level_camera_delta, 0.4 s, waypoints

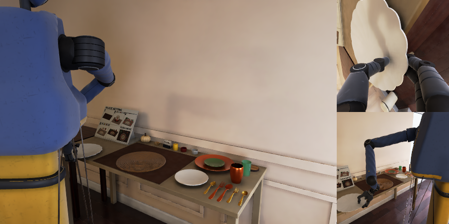R -677 662 1598, 3 79 61, -6 62 -79, 18, tips 0 -20 177, 15 19 179, -15 22 178. Base. Camera 676, 0 21 98, 100 0 0

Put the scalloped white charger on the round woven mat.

R500461506500500500490t500510500i500499500 B500500500
